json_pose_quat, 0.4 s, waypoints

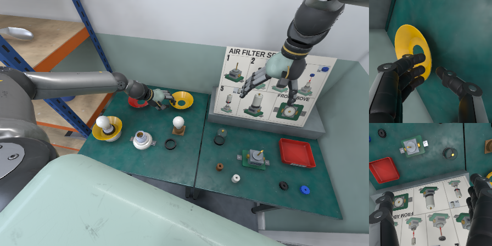R 557 -89 1113, 0 0 -100, 0 100 0, 126, tips 0 -75 145, 23 74 147, 0 74 147, -23 74 147. L 612 318 847, 53 -37 -77, -63 44 -64, 18, tips 0 19 145, 23 -17 146, 0 -17 146, -23 -17 146. Base. Camera 122 29 1473, 53 21 -82, 37 -93 0
{"right": {"position": [0.557, -0.089, 1.113], "rotation": [0.001, 0.000, -1.000, 0.001], "gripper": 0.126, "thumb": [0.000, -0.075, 0.145], "index": [0.023, 0.074, 0.147], "middle": [0.000, 0.074, 0.147], "ring": [-0.023, 0.074, 0.147]}, "left": {"position": [0.612, 0.318, 0.847], "rotation": [0.157, -0.435, 0.834, -0.303], "gripper": 0.018, "thumb": [0.000, 0.019, 0.145], "index": [0.023, -0.017, 0.146], "middle": [0.000, -0.017, 0.146], "ring": [-0.023, -0.017, 0.146]}, "base": [0.000, 0.000, 0.000]}

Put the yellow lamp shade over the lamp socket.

{"left": {"position": [0.615, 0.317, 0.846], "gripper": 0.016, "thumb": [0.000, 0.016, 0.144], "middle": [0.000, -0.016, 0.146], "ring": [-0.023, -0.016, 0.146]}}
